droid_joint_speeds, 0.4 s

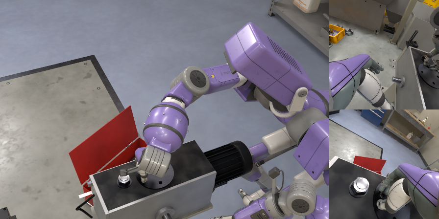R joints 156 -4 -115 51 104 -115 152, 653 -44 641, 0 1 -100, -27 -96 -1, 19, tips 15 30 124, 24 64 125, 7 64 125, -10 40 65. L joints 58 71 11 144 80 -75 96, 489 177 676, 7 -74 -67, -91 -33 27, 96, tips 15 12 123, 21 -106 124, 4 -106 125, -13 -107 122. Torso joints 5. Camera 959 648 1690, -33 -62 -71, -90 43 4

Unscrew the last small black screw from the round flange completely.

[0.00, 0.01, 0.00, 0.03, -0.02, 0.01, -0.01, 0.87, 0.000, 0.010, 0.000, 0.000, -0.015, -0.001, 0.000, -0.012, 0.000, 0.000, 0.000, 0.002, 0.00, 0.00, 0.00, 0.00, 0.00, 0.00, 0.00, 0.00, 0.000, 0.000, 0.000, 0.000, 0.000, 0.000, 0.000, 0.000, 0.000, 0.000, 0.000, 0.000, 0.000]
